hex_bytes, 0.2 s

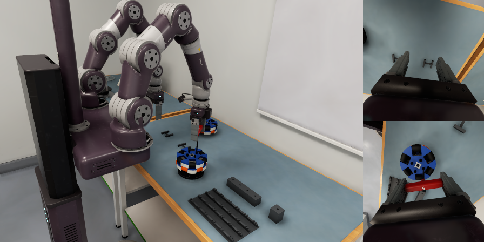R 89 484 965, 0 100 0, 37 0 93, 83. L -115 506 1201, 0 100 0, -57 0 82, 70. Base. Camera 669, 2 41 91, 100 -4 0

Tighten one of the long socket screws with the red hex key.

7F27FE8008007FB77337C80080080080080080041D800800800
